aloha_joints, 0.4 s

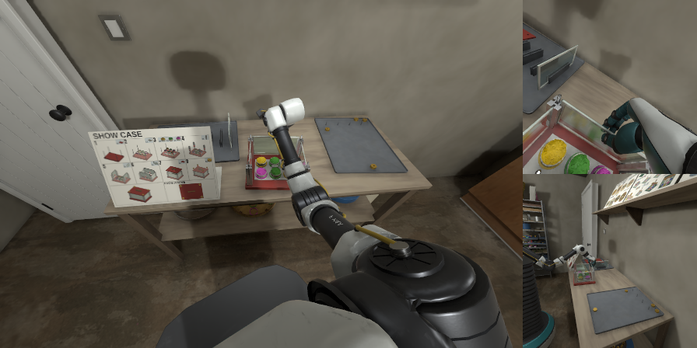R joints 41 18 81 6 -83 21, 619 -392 146, 5 6 -100, 91 -42 2, 0, tips 15 40 125, 24 54 126, 6 54 125, -10 42 58, -22 41 52. Torso joints 359. Base. Camera 77 -40 637, 58 -30 -76, -45 -89 1
[0.710, 0.317, 1.407, 0.108, -1.444, 0.368, 0.00, 0.015, 0.040, 0.125, 0.024, 0.054, 0.126, 0.006, 0.054, 0.125, -0.010, 0.042, 0.058, -0.022, 0.041, 0.052, 0.359, 0.000, 0.000, 0.000]

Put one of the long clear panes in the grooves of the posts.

[0.680, 0.314, 1.379, 0.106, -1.384, 0.372, 0.00, 0.015, 0.049, 0.122, 0.023, 0.050, 0.125, 0.006, 0.049, 0.124, -0.010, 0.041, 0.059, -0.022, 0.041, 0.052, 0.359, 0.000, 0.000, 0.000]
